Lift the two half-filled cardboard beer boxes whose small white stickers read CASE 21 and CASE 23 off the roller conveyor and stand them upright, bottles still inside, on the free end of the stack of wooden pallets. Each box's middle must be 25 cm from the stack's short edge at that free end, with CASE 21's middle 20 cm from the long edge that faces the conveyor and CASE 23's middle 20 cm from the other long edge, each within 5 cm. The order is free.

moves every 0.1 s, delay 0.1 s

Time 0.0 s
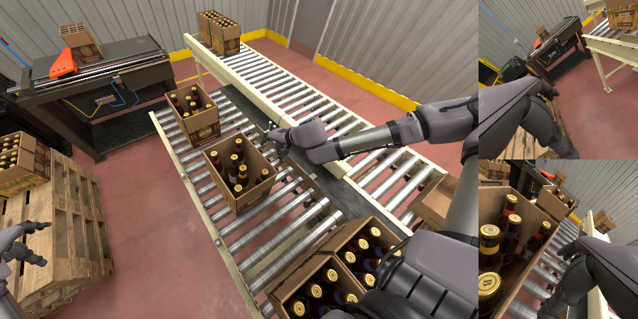C556 R535633356500600500445500584096t515488623i526605624m505606625r484606622l460602603e614543307 L352633269500600500555500416096t515512623i526395624m505394625r484394622l460398603e410629199 E467556

hold
E509498
E530494
E562487
E595480
E623474
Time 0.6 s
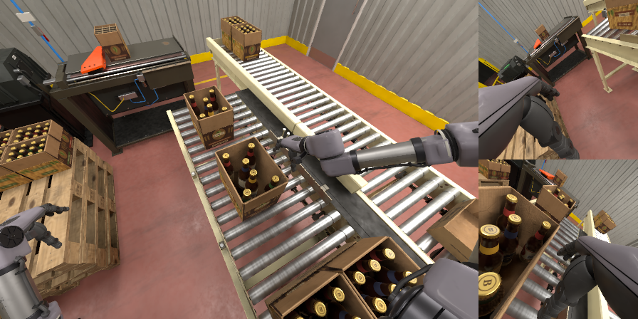C554 R553634348500600500459500591096t515488623i526605624m505606625r484606622l460602603e624544288 L358634291500600500541500409096t515512623i526395624m505394625r484394622l460398603e406629213 E476554

E641471
E648470
E643471
E626474
E598479
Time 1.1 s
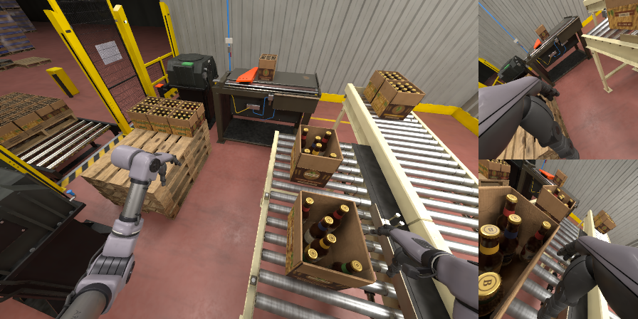C545 R615636280500600500532500595096t515488623i526605624m505606625r484606622l460602603e626546187 L434636371500600500468500405096t515512623i526395624m505394625r484394622l460398603e415631281 E519545

E563487
hold
hold
hold
hold
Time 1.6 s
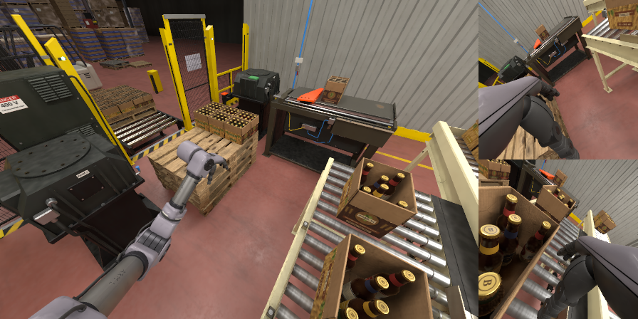C542 R623637245500600500557500582096t515488623i526605624m505606625r484606622l460602603e607547153 L475637383500600500443500418096t515512623i526395624m505394625r484394622l460398603e431632302 E535542

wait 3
R500498500 L500498500
R500493500e500493500 L500493500e500493500
R500486500e500485501 L500486500e500485500
R500480500e500480500 L500480500e500480500
R500476500e499479498 L500476500e500478501
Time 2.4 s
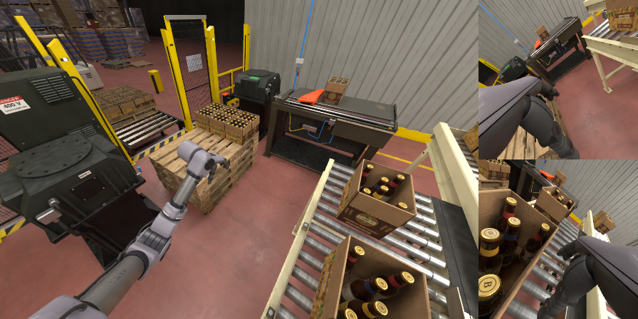C542 R623637244500600500558500582096t515488623i526605624m505606625r484606622l460602603e607547153 L475637383500600500442500418096t515512623i526395624m505394625r484394622l460398603e431632302 E535542

R500474500e499479497 L500474500e501477502
R500477500e499479499 L500477500e501478501
R500480500e500479500 L500480500e500479500
R500480500e500479501 L500481500e500480500
R500479500e500480500 L500480500e500480500
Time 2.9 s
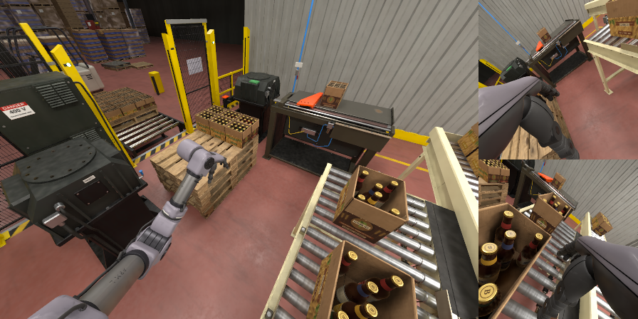C542 R623635244500600500558500582096t515488623i526605624m505606625r484606622l460602603e607547152 L475635383500600500442500418096t515512623i526395624m505394625r484394622l460398603e432632303 E535542

R500479500e500480500 L500480500e500480500
R500480500e500480500 L500480500e500480500
R500482500e500481501 L500481500e500481500
R500481500e500481500 L500481500e500480500
R500481500e500480500 L500481500e500480500
